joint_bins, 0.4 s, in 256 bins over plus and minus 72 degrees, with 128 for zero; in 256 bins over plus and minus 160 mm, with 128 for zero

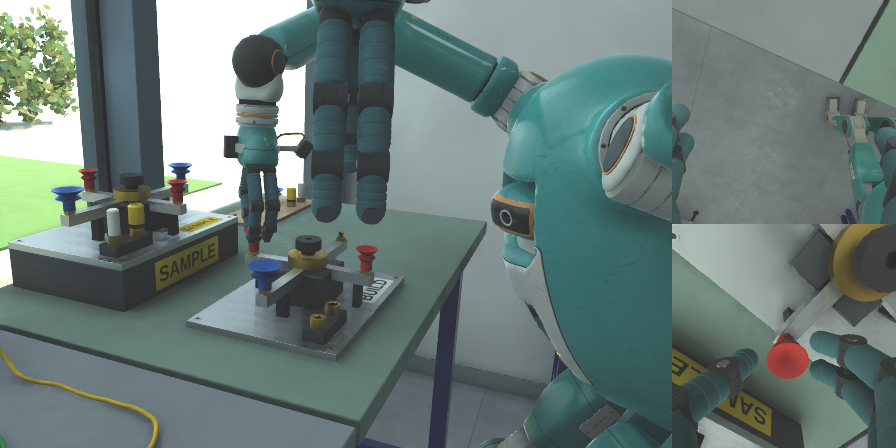R joints 141 37 -107 82 122 -69 -51, 532 20 921, 2 5 -100, -42 91 3, 37, tips 0 -27 145, 12 26 147, -12 26 147. L joints 45 129 -9 94 128 -97 101, 392 465 1088, 0 0 -100, 0 -100 0, 126, tips 0 75 145, 12 -74 147, -12 -74 147. Torso joints 385. Base. Camera 390 826 1150, 3 -96 -26, -100 -4 3

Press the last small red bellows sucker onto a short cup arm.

129 125 129 122 130 121 126 76 128 128 128 128 128 128 128 128 128 128 128 128 128 128 128 128 255 128 128 128 128 128 128 128 128 128 128 128 128 128
